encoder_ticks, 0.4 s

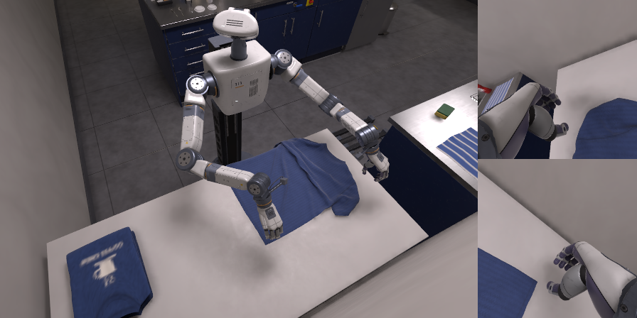R joints 64 31 -56 78 41 -74 38, 711 -192 172, 0 0 -100, 100 0 0, 38, tips 15 21 124, 21 74 125, 4 73 125, -12 74 122, -28 76 109. L joints 55 32 -34 75 24 -83 41, 712 342 174, 1 0 -100, -91 -42 -1, 40, tips 15 -19 125, 21 -74 125, 4 -75 125, -13 -75 122, -28 -77 109. Torso joints 720. Base. Camera 996 -490 1183, -52 27 -81, 46 89 0
2782,2396,1409,2933,2517,1210,2482,38,15,21,124,21,74,125,4,73,125,-12,74,122,-28,76,109,2671,2415,1666,2898,2324,1100,2514,40,15,-19,125,21,-74,125,4,-75,125,-13,-75,122,-28,-77,109,720,0,0,2048

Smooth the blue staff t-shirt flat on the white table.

2785,2395,1411,2933,2519,1206,2480,38,15,21,124,21,74,125,4,73,125,-12,74,122,-28,77,109,2675,2414,1667,2898,2324,1096,2513,40,15,-19,125,21,-74,125,4,-75,125,-13,-75,122,-28,-77,109,680,0,0,2048
